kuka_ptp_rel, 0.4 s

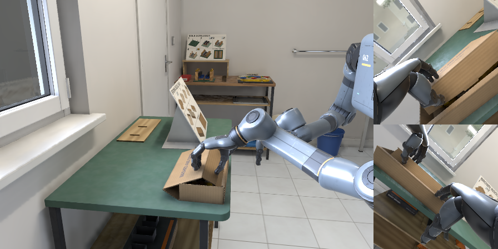R joints -7 37 -44 124 -29 -58 63, 470 -128 51, 35 -1 -93, 93 4 35, 96, tips 17 -13 122, 29 104 124, 6 107 124, -18 107 121. L joints 28 33 -53 106 -2 -65 61, 593 44 82, 25 -2 -97, -95 16 -25, 46, tips 17 -15 124, 26 -78 124, 6 -78 125, -15 -79 121. Torso joints 629. Base. Camera 546 909 489, 13 -95 -29, -99 -13 -1

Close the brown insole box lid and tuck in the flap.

R: GRIP(87.2)
R: SET_middle({middle_x 0.0, middle_y -0.9, middle_z 1.0})
L: PTP_REL {A1 7.35, A2 -1.61, A3 2.59, A4 -5.37, A5 20.10, A6 -7.76, A7 -7.28}
L: GRIP(49.3)
L: SET_thumb({thumb_x 0.1, thumb_y 3.3, thumb_z 0.0})
L: SET_index({index_x 0.1, index_y -3.0, index_z 1.0})
L: SET_middle({middle_x 0.0, middle_y -3.5, middle_z -0.2})
L: SET_ring({ring_x -0.4, ring_y -2.4, ring_z 0.1})
